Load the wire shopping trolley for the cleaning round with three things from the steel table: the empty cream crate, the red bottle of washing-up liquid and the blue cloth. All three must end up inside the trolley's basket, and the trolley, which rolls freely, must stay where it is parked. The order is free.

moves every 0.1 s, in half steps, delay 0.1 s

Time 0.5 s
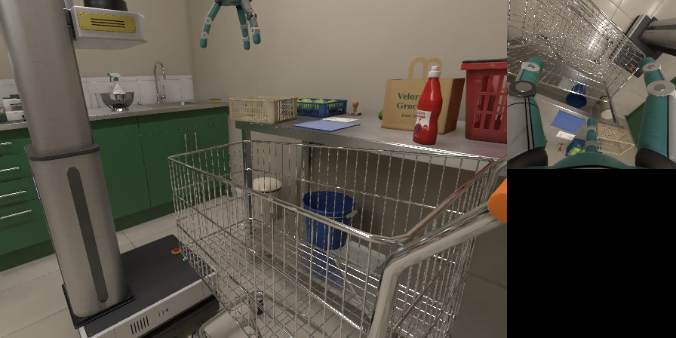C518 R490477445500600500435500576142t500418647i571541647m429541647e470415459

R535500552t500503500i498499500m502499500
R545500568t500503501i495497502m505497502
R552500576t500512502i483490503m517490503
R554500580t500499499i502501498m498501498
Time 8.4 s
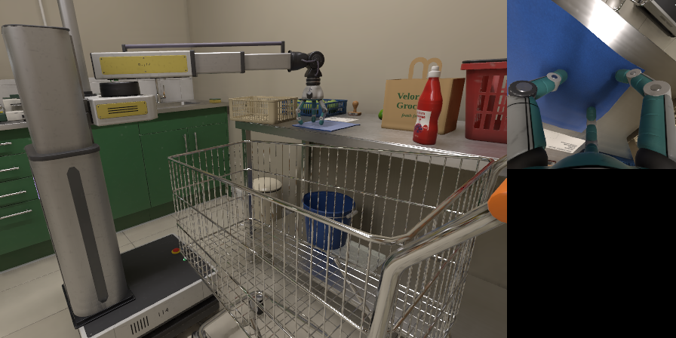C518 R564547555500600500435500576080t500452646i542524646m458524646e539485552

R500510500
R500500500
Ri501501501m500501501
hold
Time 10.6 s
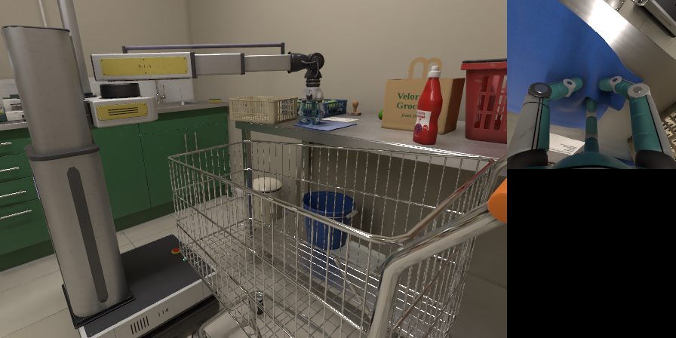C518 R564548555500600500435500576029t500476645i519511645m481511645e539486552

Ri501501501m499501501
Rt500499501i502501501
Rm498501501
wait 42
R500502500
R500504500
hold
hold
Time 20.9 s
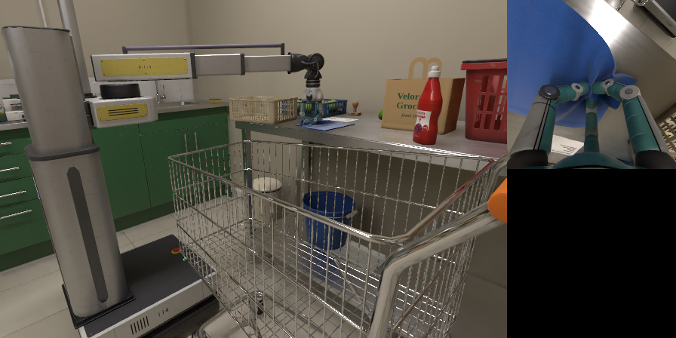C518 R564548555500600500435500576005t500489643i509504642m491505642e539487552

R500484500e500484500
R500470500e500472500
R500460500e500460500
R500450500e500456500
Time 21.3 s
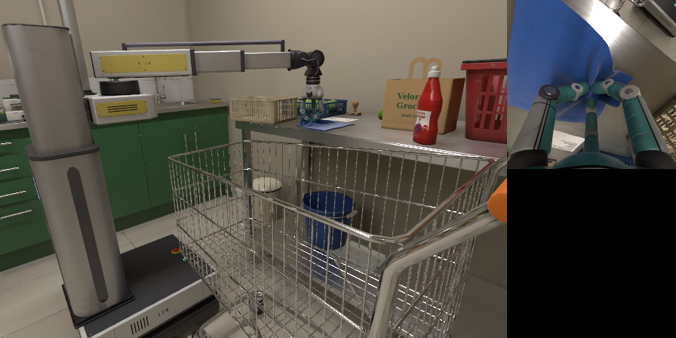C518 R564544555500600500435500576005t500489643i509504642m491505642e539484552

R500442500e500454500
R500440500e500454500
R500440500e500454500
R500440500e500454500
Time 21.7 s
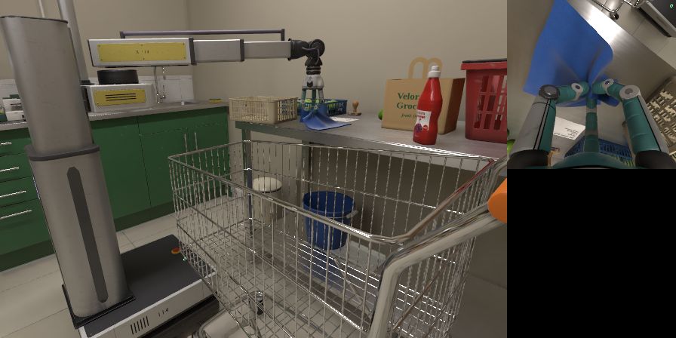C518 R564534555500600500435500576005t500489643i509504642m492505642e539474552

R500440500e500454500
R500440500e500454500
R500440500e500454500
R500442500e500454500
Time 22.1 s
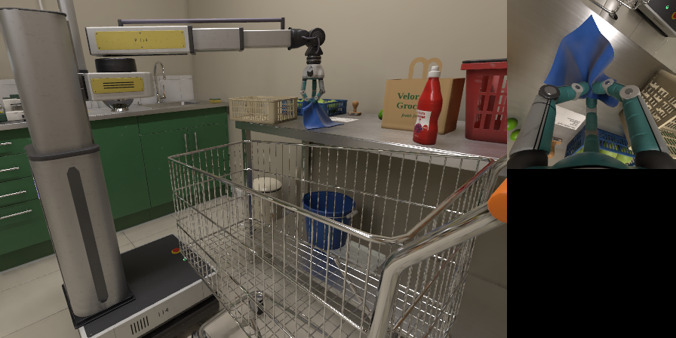C518 R564524555500600500435500576005t500489643i509504642m491505642e539464552

R500438500e500454500
R500440500e500454500
R500440500e500454500
R500440500e500454500
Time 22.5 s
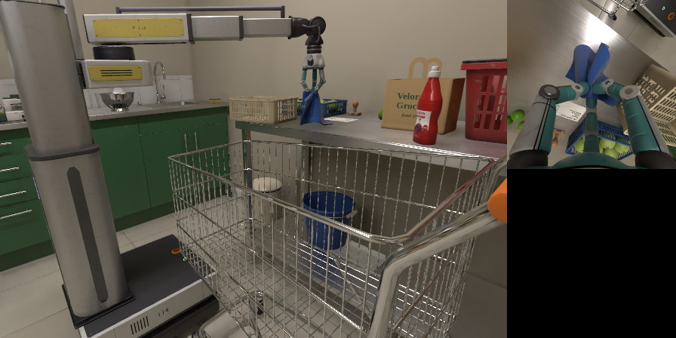C518 R564514555500600500435500576005t500489643i509504642m491505643e539454552

R500438500e500454500
R500440500e500454500
R500440500e500454500
R500444500e500454500
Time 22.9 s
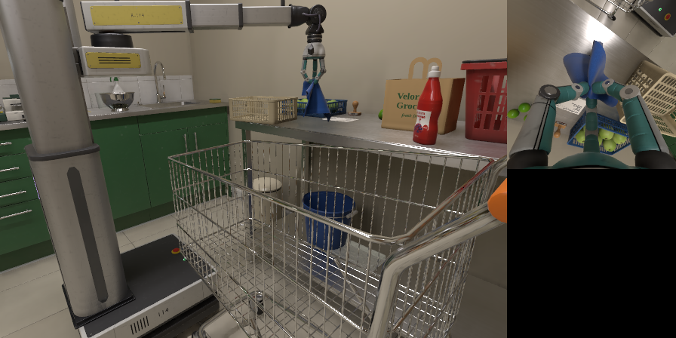C518 R564503555500600500435500576005t500489643i509504642m492505643e539441552

R500452500e500454500
R500464500e500464500
R500482500e500482500
R500496500
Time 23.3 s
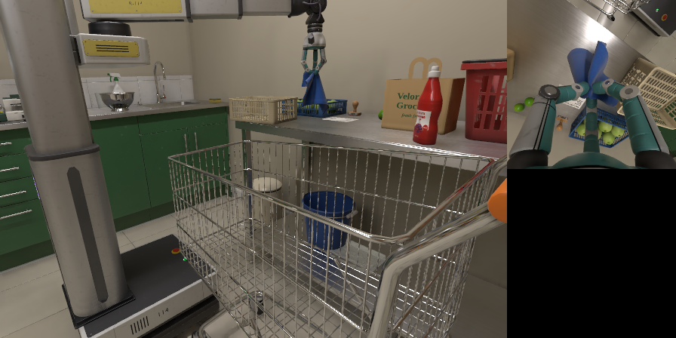C518 R564496555500600500435500576005t500489643i509504642m492505642e539435552

hold
hold
hold
hold
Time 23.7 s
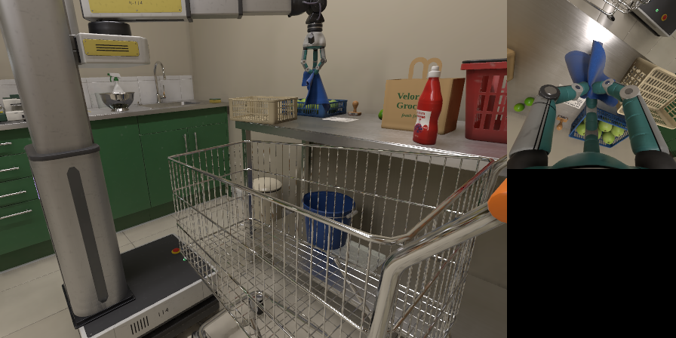C518 R564496555500600500435500576005t500489643i509504642m492505642e539434552

hold
hold
hold
hold
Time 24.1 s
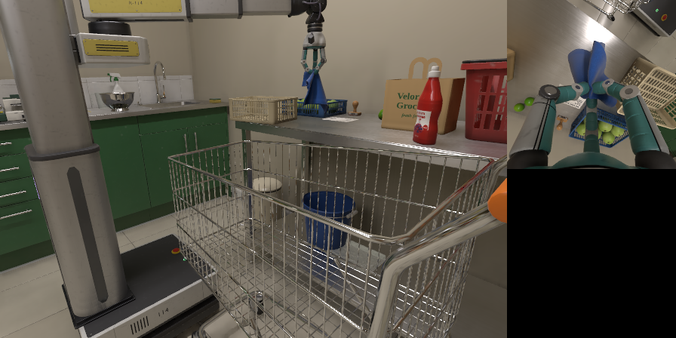C518 R564496555500600500435500576005t500489643i509504642m492505643e539434552

hold
hold
hold
hold
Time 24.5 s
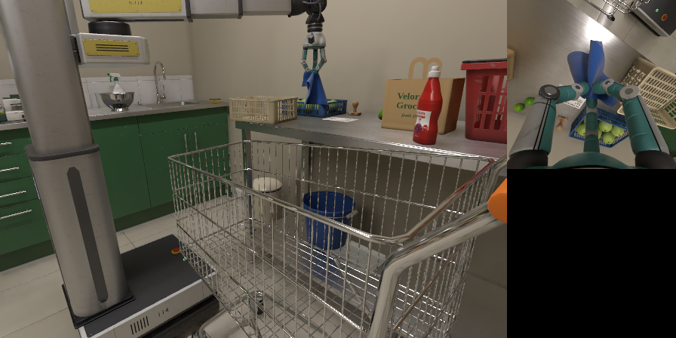C518 R564496555500600500435500576005t500489643i509504642m492505643e539434552

hold
hold
hold
hold
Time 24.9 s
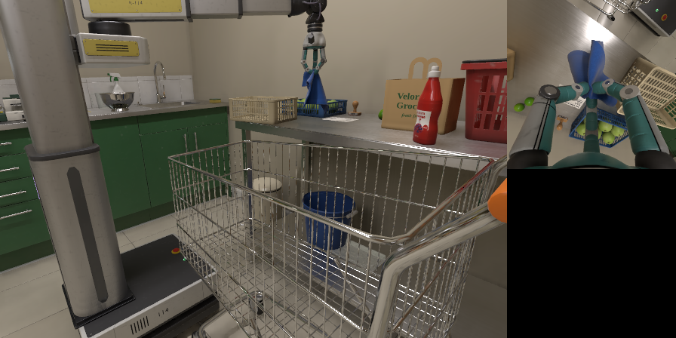C518 R564496555500600500435500576005t500489643i509504642m492505643e539434552

hold
hold
hold
hold
hold
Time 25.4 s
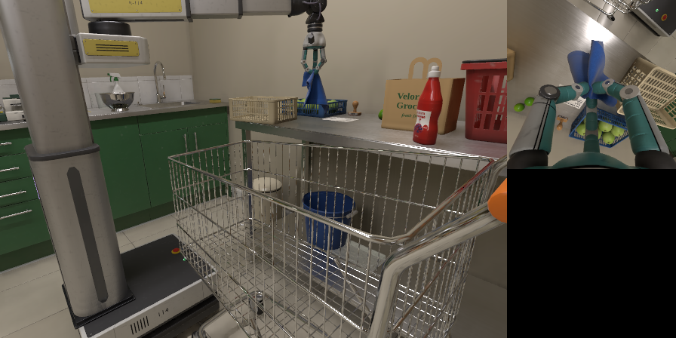C518 R564496555500600500435500576005t500489643i509504642m492505643e539434552

R498498493
R495498483
R492500465
R491500451
R487500433
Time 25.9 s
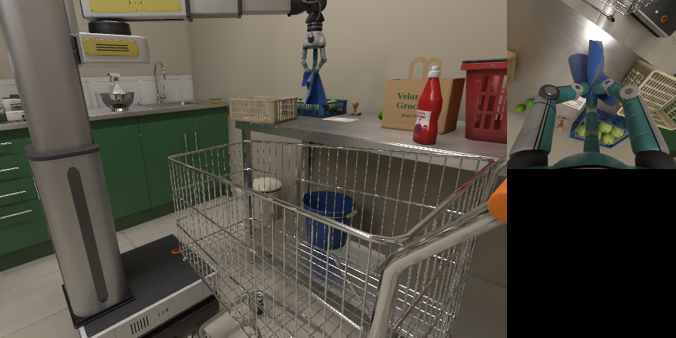C518 R563496550500600500435500576005t500489643i509504642m492505643e538434547

R486500419500502500500
R485500411
R486500409500502500500
R485500408500504500500
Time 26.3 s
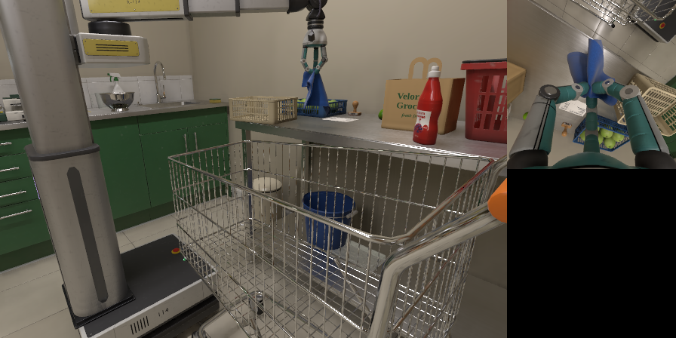C518 R560496534500600500436500577005t500489643i509504642m492505643e535434531

R484500409
R485500408497504500500
R486500409
R486500409500504500500m530482472
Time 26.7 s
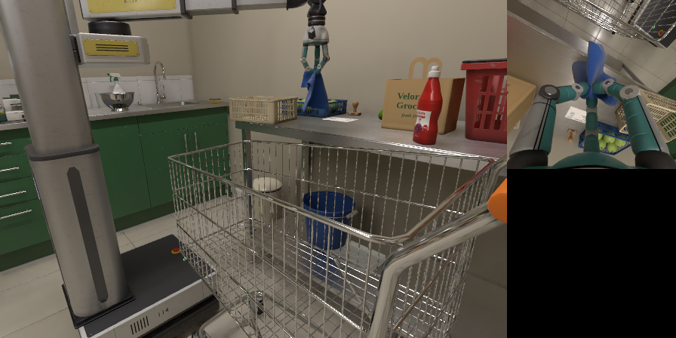C518 R557496515500600500438500578005t500489643i509504642m492505643e532434515

R486500409500504500500
R485500411500506500500
R484500409
R485500408500506500500
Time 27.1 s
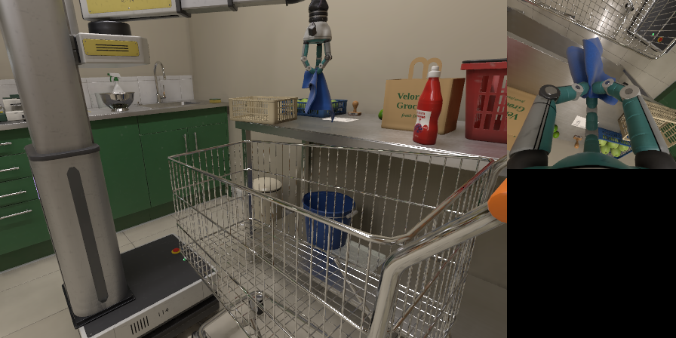C518 R554496496500600500440500580005t500489643i509504642m492506643e529434499

R485500408499506502500
R484500409497506500500
R484500409498506499500
R482500411500506500500
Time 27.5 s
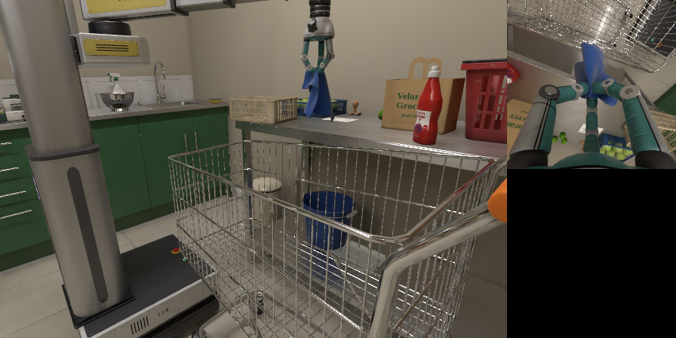C518 R552496479500600500443500582005t500489643i509504642m492506643e528434487

R484500412500506500500
R484500412
R484500409500506500500
R484500409500506500500
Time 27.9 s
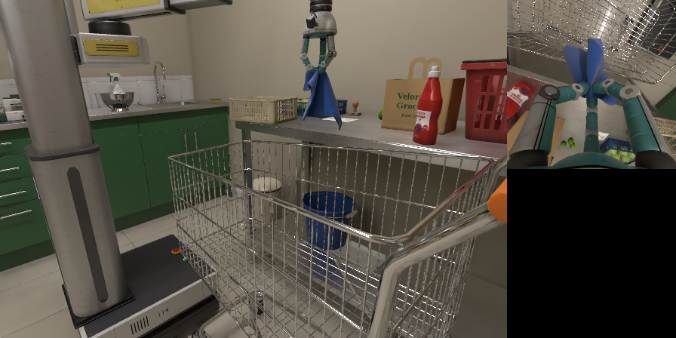C518 R548496461500600500446500584005t500489643i509504642m492506643e525434470

R485500411500506500500
R485500411497506500500
R485500408
R486500409500504500500
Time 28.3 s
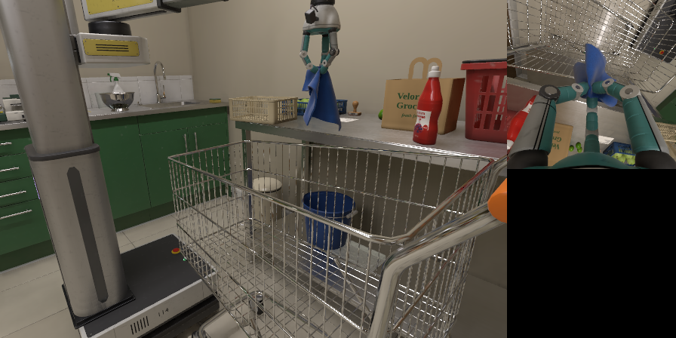C518 R545496442500600500450500587005t500489643i509504642m492506643e523434454

R488500410500506500500
R488500410
R488500410500504500500
R487500412500504500500i469484473
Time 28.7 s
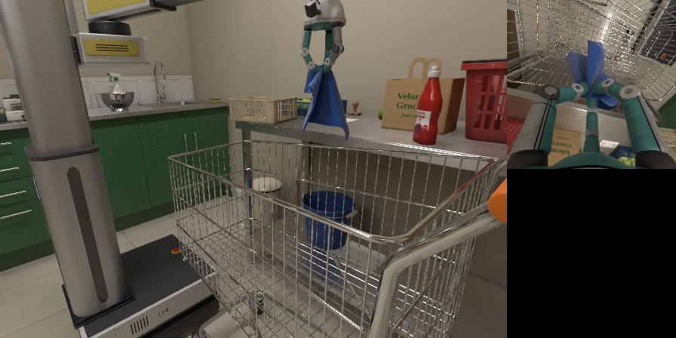C518 R542496423500600500453500588005t500489643i509504642m492506643e521434437

R485500411
R484500409497504500500
R484500428
R491500464500502500500
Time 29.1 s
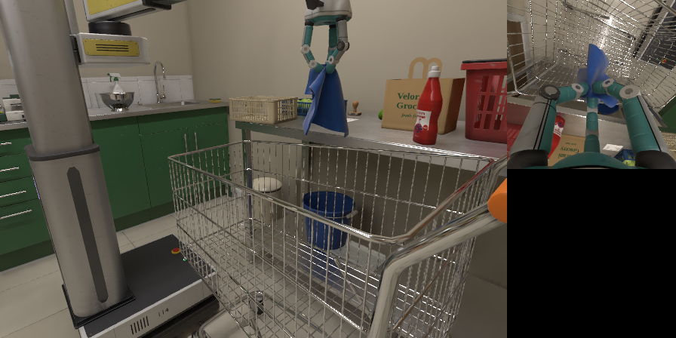C518 R540496405500600500455500589005t500489643i509504642m492506643e520434420

hold
hold
R500500500
hold
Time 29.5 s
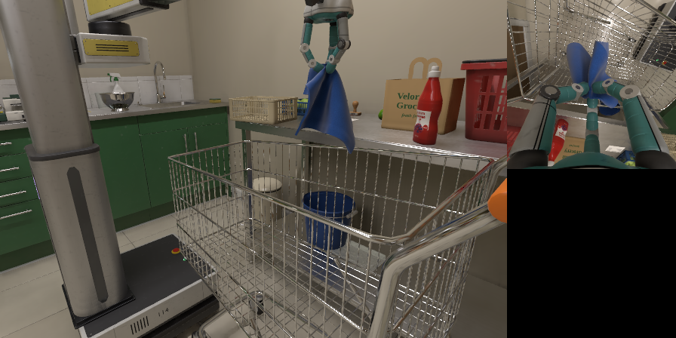C518 R538496400500600500456500590005t500489643i509504642m492506643e519434416

hold
hold
hold
hold
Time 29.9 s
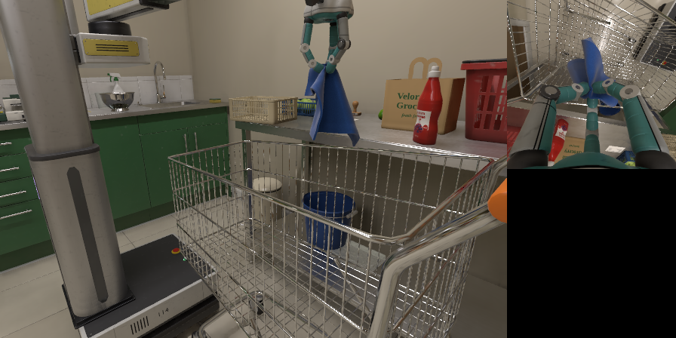C518 R538496400500600500456500590005t500489643i509504642m492506643e519434416

hold
hold
hold
hold
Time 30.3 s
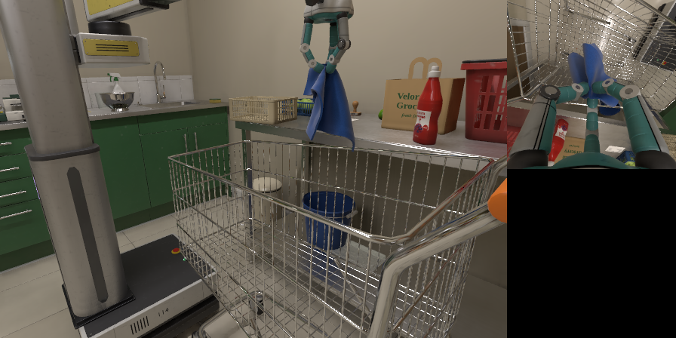C518 R538496400500600500456500590005t500489643i509504642m492506643e519434416

hold
hold
hold
hold
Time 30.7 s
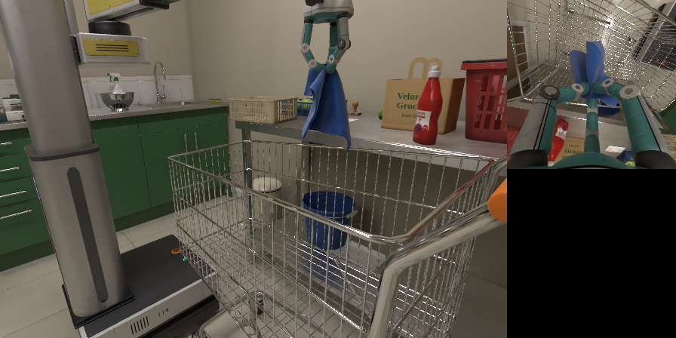C518 R538496400500600500456500590005t500489643i509504642m492506643e519434416

hold
hold
hold
hold
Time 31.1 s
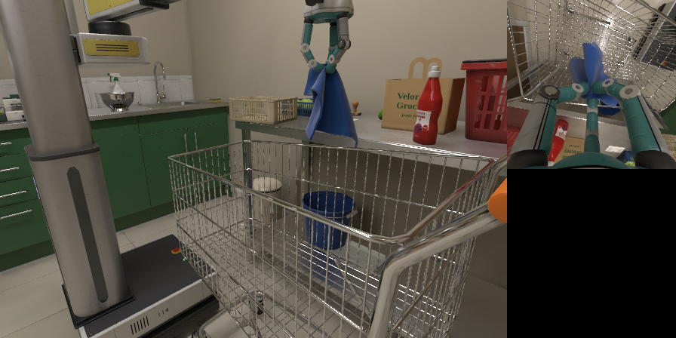C518 R538496400500600500456500590005t500489643i509504642m492506643e519434416

hold
hold
hold
hold
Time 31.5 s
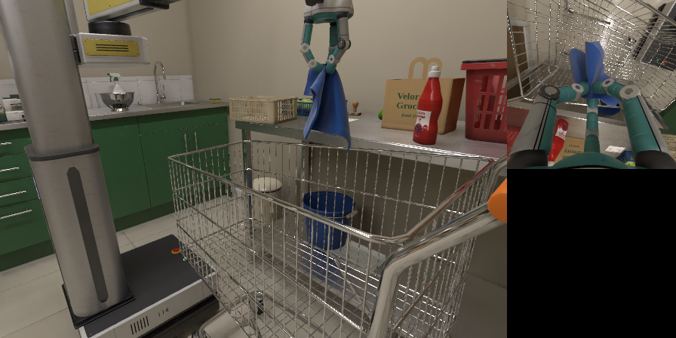C518 R538496400500600500456500590005t500489643i509504642m492506643e519434416

hold
hold
hold
hold
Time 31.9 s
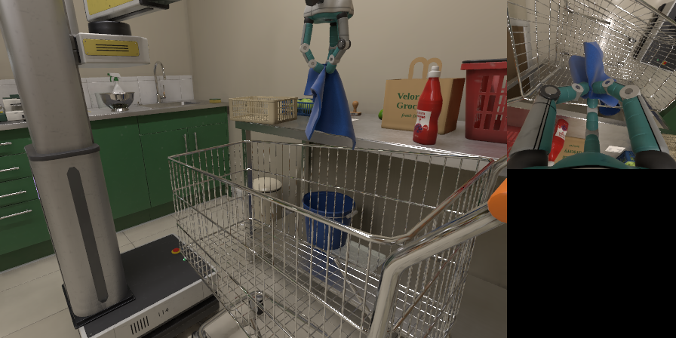C518 R538496400500600500456500590005t500489643i509504642m492506643e519434416

hold
hold
hold
hold
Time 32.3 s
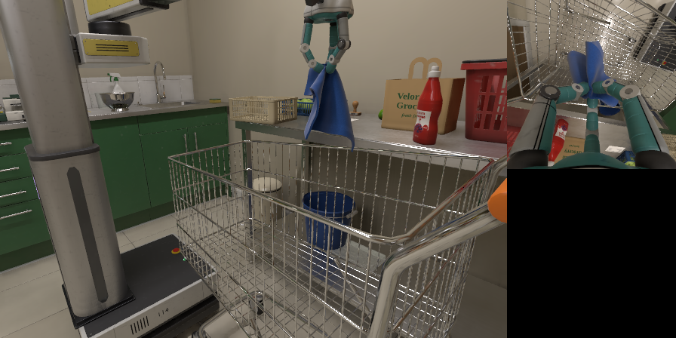C518 R538496400500600500456500590005t500489643i509504642m492506643e519434416

hold
hold
hold
hold
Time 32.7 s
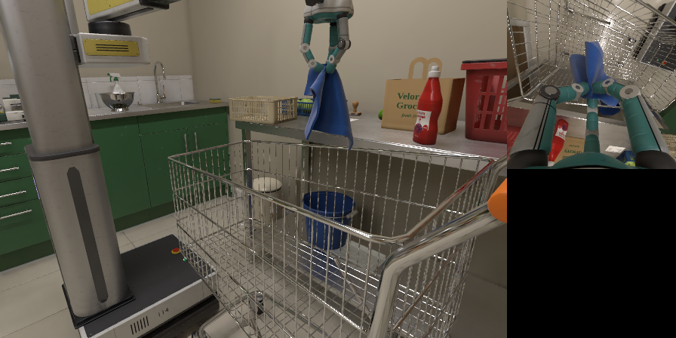C518 R538496400500600500456500590005t500489643i509504642m492506643e519434416

hold
hold
hold
hold
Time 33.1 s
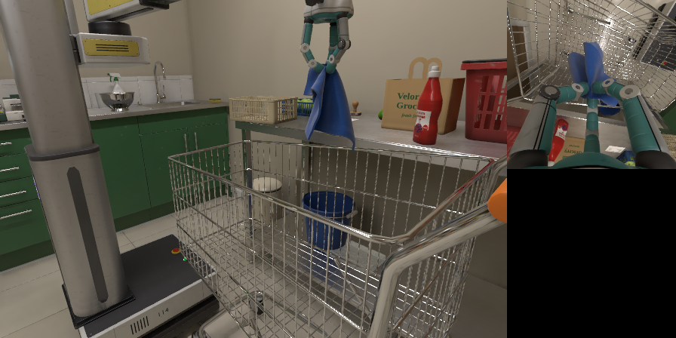C518 R538496400500600500456500590005t500489643i509504642m492506643e519434416

hold
hold
hold
hold
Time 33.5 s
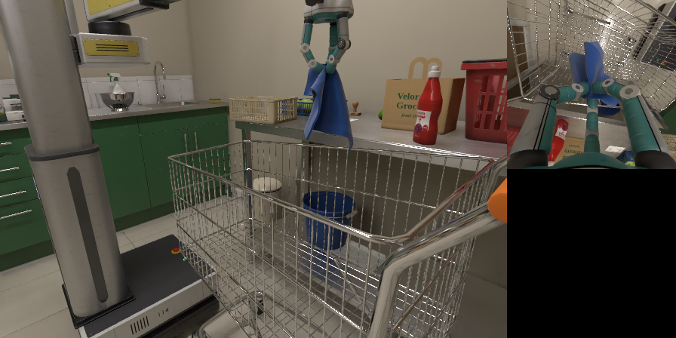C518 R538496400500600500456500590005t500489643i509504642m492506643e519434416

hold
hold
hold
hold
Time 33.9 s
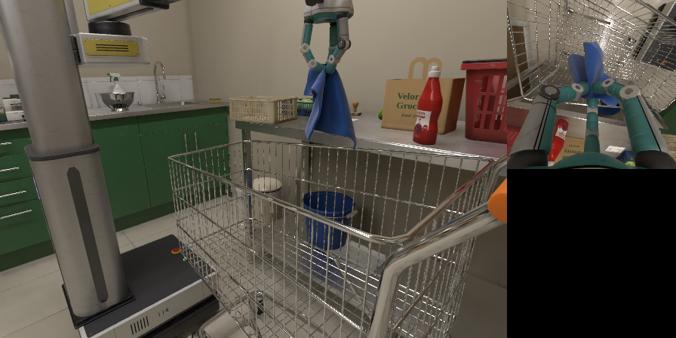C518 R538496400500600500456500590005t500489643i509504642m492506643e519434416

hold
hold
hold
hold
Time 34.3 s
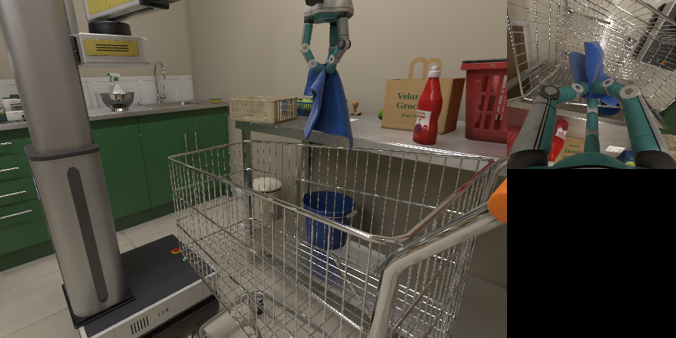C518 R538496400500600500456500590005t500489643i509504642m492506643e519434416

hold
hold
hold
R499500492
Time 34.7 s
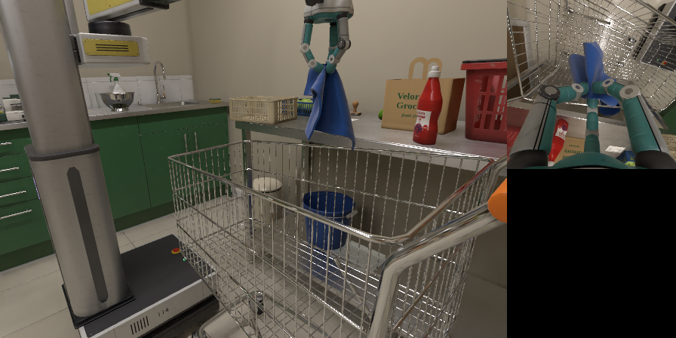C518 R538496400500600500456500590005t500489643i509504642m492506643e519434416

R501500480
R501500457
R500500440500502500500
R499500432
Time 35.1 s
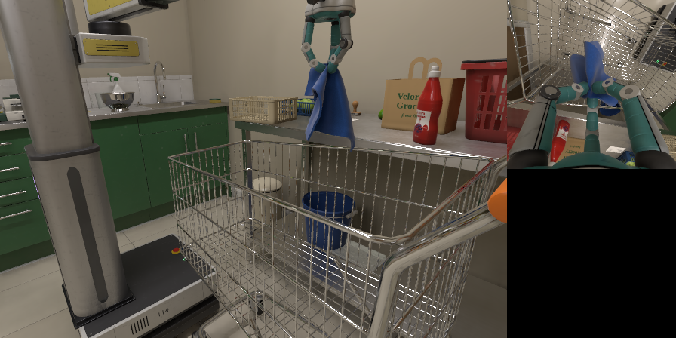C518 R539496396500600500456500590005t500489643i509504642m492506643e519434412

R500500433500504500500
R500500449
R500500469
R499500486
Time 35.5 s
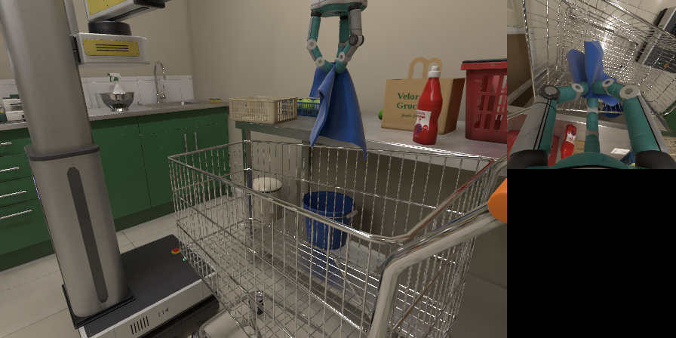C518 R539496382500600500458500591005t500489643i509504642m492506643e520434398

hold
hold
hold
hold
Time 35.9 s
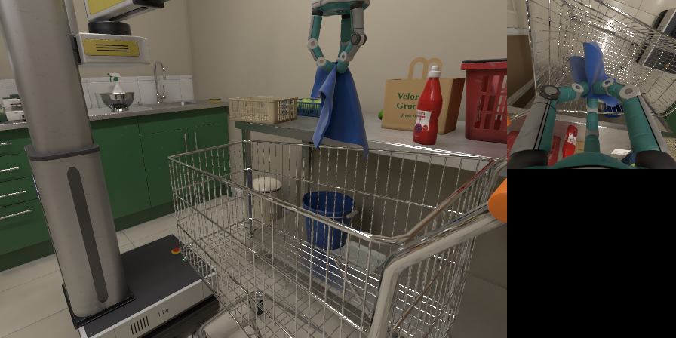C518 R539496381500600500458500591005t500489643i509504642m492506643e520434398

hold
hold
hold
R500504500
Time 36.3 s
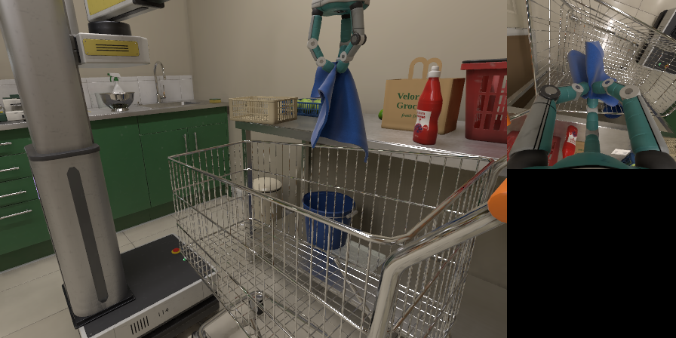C518 R539496381500600500458500591005t500489643i509504642m492506643e520434398

R500510500e500512500
R500518500e500520500
R500526500e500526500
R500534500e500534500
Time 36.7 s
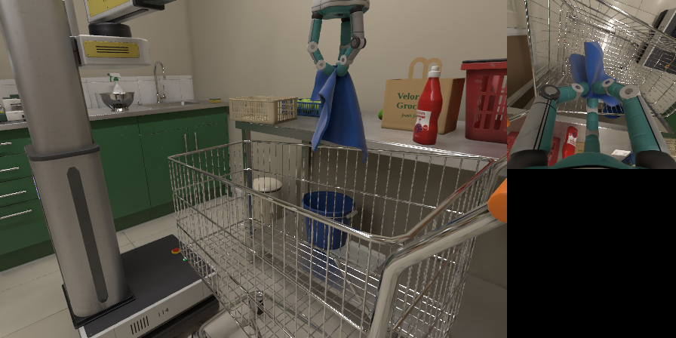C518 R539498381500600500458500591005t500489643i509504642m492507643e520436398

R500540500e500540500
R500546500e500544500
R500552500e500546500
R500558500e500546500
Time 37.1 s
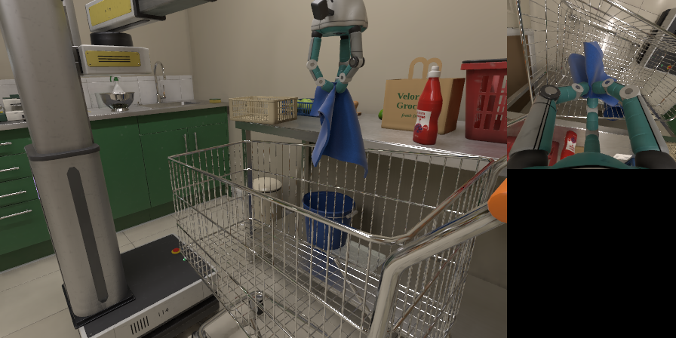C518 R539506381500600500458500591005t500489643i509503642m492506643e520444398

R500560500e500546500
R499560502e500546500
R499560502e499546502
R500558500e500546500
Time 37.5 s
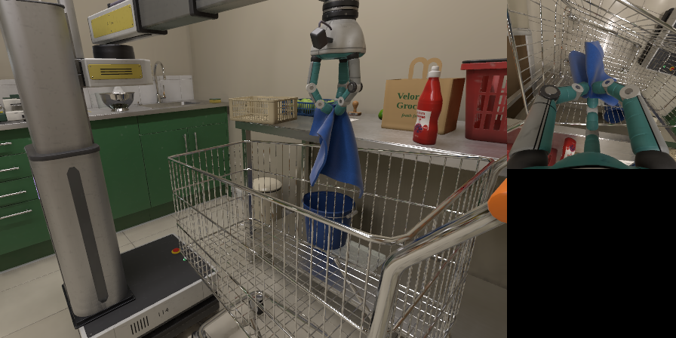C518 R538517381500600500458500591005t500489643i509503642m492506643e520457398

R500560500e500546500
R500560500e500546500
R500560500e500546500
R500560500e500546500
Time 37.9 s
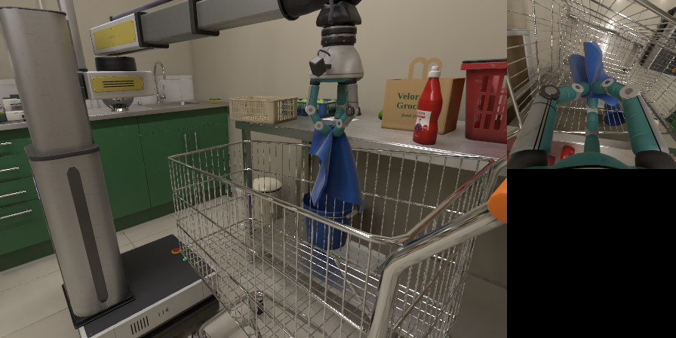C518 R538526381500600500458500591005t500489643i509503642m492506643e520464398

R500560500e500546500
R500560500t500525483e500546500
R500562500e500546500
R500558500e500546500
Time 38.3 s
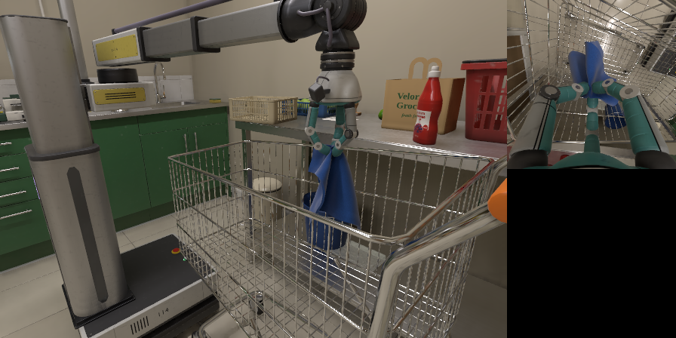C518 R539536381500600500458500591005t500489643i509503642m492506643e520474398

R500560500m530481471e500546500
R500560500e500546500
R500560500e500546500
R499560502e500546500
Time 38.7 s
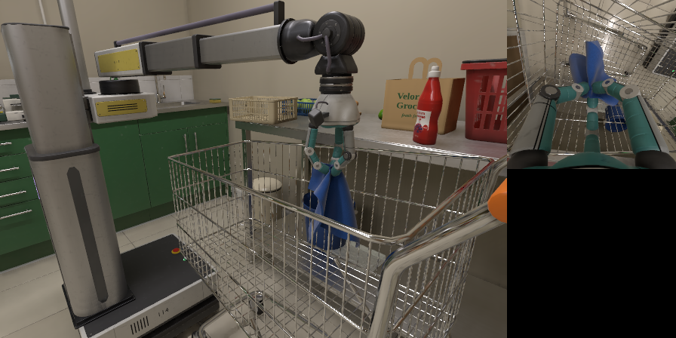C518 R539546381500600500458500591005t500489643i509503642m492506643e520484398

R499560502e500546500
R500560500e500546500
R500560500e500546500
R500558500e500546500
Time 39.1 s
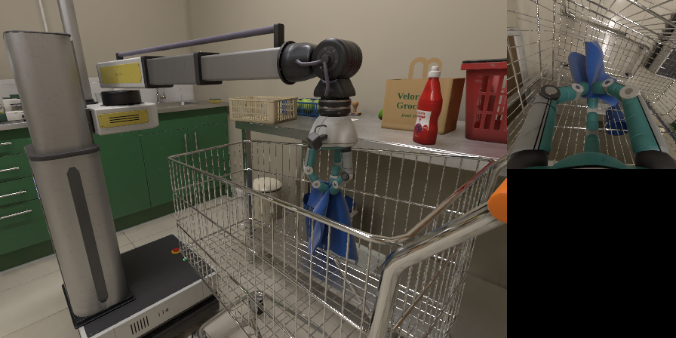C518 R538556381500600500458500591005t500489643i509503642m492506643e520494398

R500560500e500546500
R500558500e500546500
R500558500e500546500
R500560500e500546500
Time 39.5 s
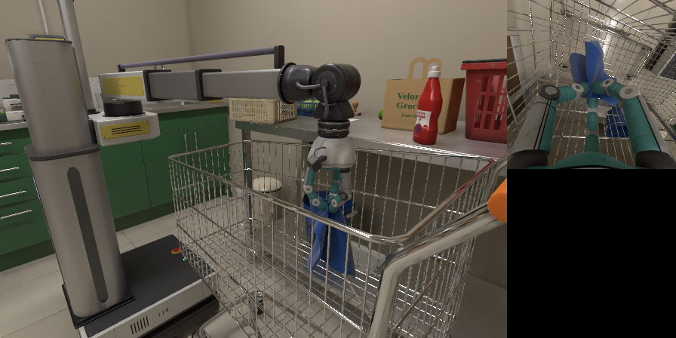C518 R539566381500600500458500591005t500489643i509503642m492506643e520504398

R500558500e500546500
R500558500e500546500
R500558500e500546500
R500558500e500546500
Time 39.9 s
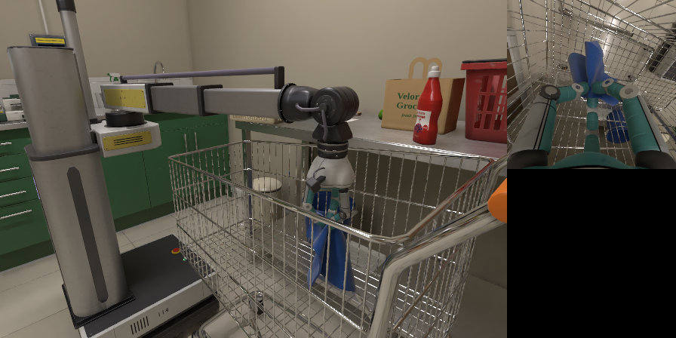C518 R538576381500600500458500591005t500489643i509503642m492506643e520514398

R500556500e500546500
R500550500e500546500
R500542500e500542500
R500532500e500532500
